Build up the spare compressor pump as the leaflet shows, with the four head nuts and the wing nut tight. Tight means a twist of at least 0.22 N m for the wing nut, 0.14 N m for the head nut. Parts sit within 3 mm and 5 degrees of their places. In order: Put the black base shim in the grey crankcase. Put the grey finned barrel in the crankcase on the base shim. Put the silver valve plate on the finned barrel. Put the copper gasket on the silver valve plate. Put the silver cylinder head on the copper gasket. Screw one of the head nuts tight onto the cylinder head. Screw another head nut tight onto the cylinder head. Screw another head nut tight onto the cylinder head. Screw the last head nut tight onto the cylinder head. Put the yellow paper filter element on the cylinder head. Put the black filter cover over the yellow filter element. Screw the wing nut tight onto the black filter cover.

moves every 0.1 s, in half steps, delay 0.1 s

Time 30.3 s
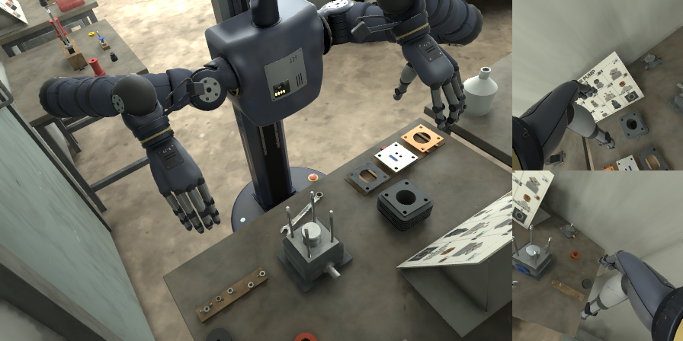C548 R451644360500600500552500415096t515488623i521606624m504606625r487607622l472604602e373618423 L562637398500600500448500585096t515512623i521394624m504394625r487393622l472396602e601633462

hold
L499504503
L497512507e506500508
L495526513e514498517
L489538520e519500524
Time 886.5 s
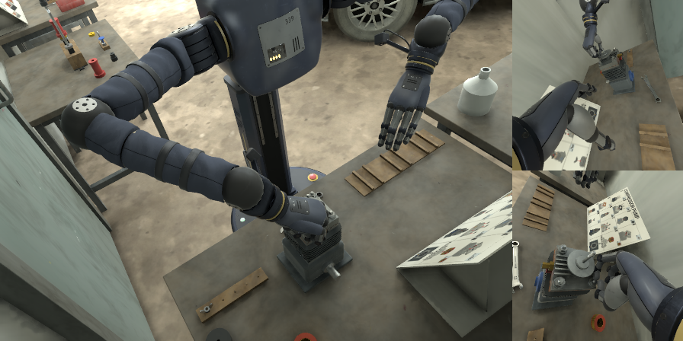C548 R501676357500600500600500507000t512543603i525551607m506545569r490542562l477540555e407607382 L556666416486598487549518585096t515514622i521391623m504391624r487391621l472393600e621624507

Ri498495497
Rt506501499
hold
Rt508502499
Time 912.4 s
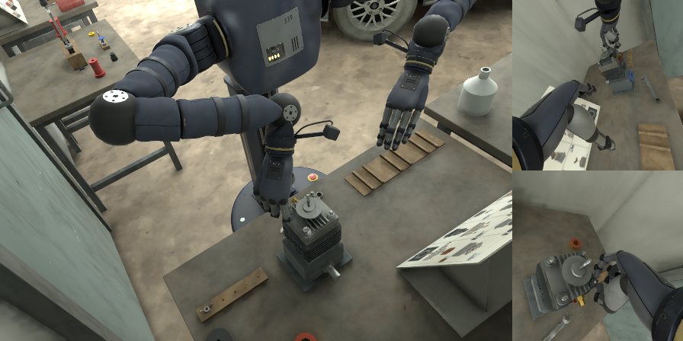C548 R490676372500600500468500405000t511537607i524556609m506544570r490541563l479540556e425602377 L555666416486598487550518585096t515514622i521391623m504391624r487391621l472393600e621623507

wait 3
Rt505509495i497490494
Rt502504497i500495496
Rt498499499i504500499
Rt497497499i504502499
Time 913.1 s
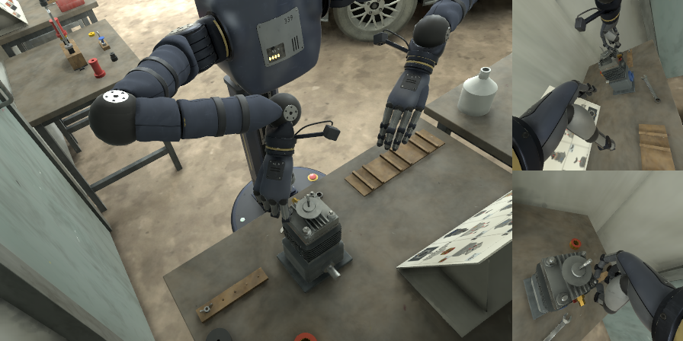C548 R490676372500600500468500405000t510536606i525556609m506544570r490541563l479540556e425602377 L555666416486598487550518585096t515514622i521391623m504391624r487391621l472393600e621623507

Rt499497500i500504500
Rt504497500i496505500
Rt508497500i493504500
Rt508498500i493502500
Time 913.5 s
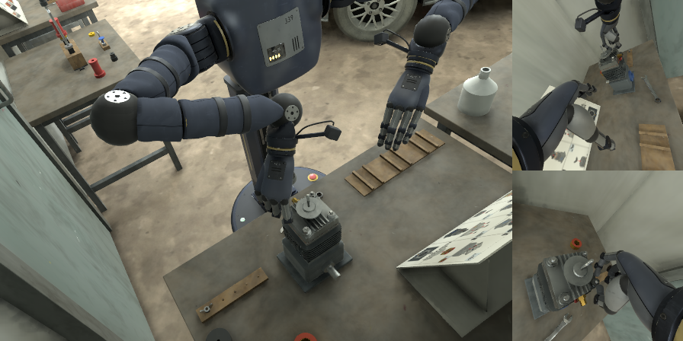C548 R490676372500600500468500405004t511533606i524561608m506544570r490541563l479540556e425602377 L555666416486598487549518585096t515514622i521391623m504391624r487391621l472393600e621623507

R500500500t499500500i501500500m500500501
Rt500499501i499501500m500499503r500500502l500499502
Rt501498501i497502500m500499504r500499503l500499503
Rt503497500i496503499r500499503
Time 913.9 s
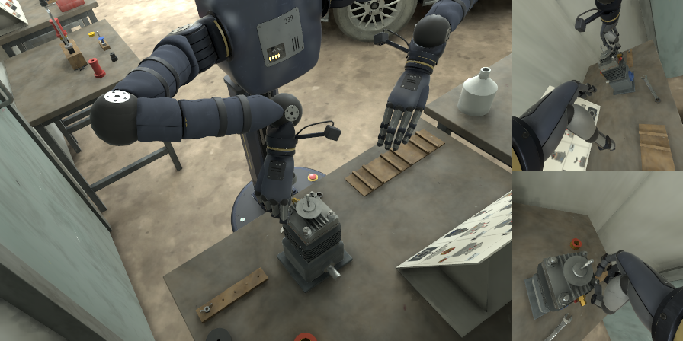C548 R490676372500600500468500405006t515532606i521562608m506543572r490541564l479540558e425602377 L555666416486598487550518585096t515514622i521391623m504391624r487391621l472393600e621623507

R500494500t502498500
R500486500
R501476497
R499470496500496500500
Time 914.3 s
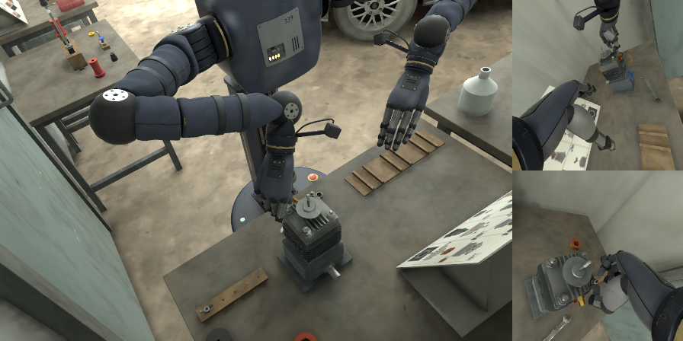C548 R490674372500600500468500405009t517530606i518565607m506543574r490540566l479539559e425602377 L555666416486598487550518585096t515514622i521391623m504391624r487391621l472393600e621623507

R499476491500484500500
R497486485500472500500
R495494479500466500500e453498516
R496496476499464498500
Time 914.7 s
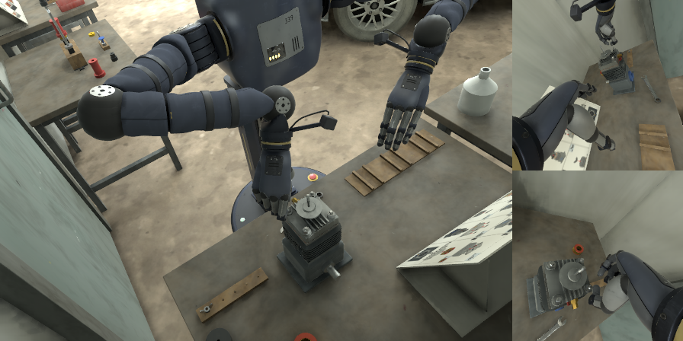C548 R490670370500600500482500402009t517530606i518565607m506543574r490540566l479539559e420600379 L555666416486598487550518585096t515514622i521391623m504391624r487391621l472393600e621623507

R497496478499462498500
R498496480500462500500
R500498483500464500500
R504500485502464499500
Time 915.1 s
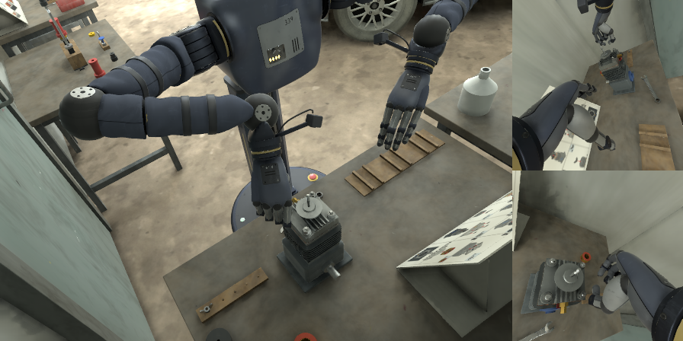C548 R490669365500600500511500401009t517530606i518565607m506543574r490540566l479539559e409602382 L555666416486598487550518585096t515514622i521391623m504391624r487391621l472393600e621624507

R506500488502464499500e470506513
R508498487499464498500
R510498486499464498500
R510500486500464500500
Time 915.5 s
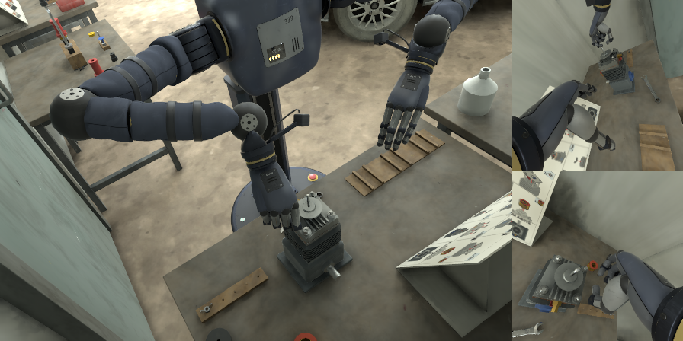C548 R491669362500600500537500407009t517530606i518565607m506543574r490540566l479539559e403604385 L555666416486598487550518585096t515514622i521391623m504391624r487391621l472393600e621624507

R511500488502464499500
R511502488502464496500
R518502490505466494500
R521500492509468492500
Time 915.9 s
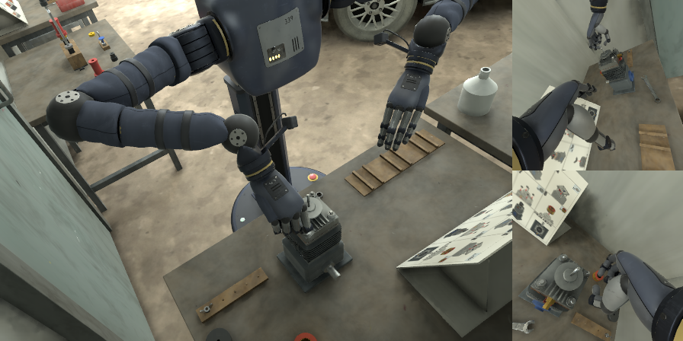C548 R494670359501600502561501421009t517530606i518565607m506543574r490540566l479539559e399606387 L555666416486598487550518585096t515514622i521391623m504391624r487391621l472393600e621624507

R523502494511468488500e500500500
R520508494511470488500
R513516494506480491500
R504526495504490495500
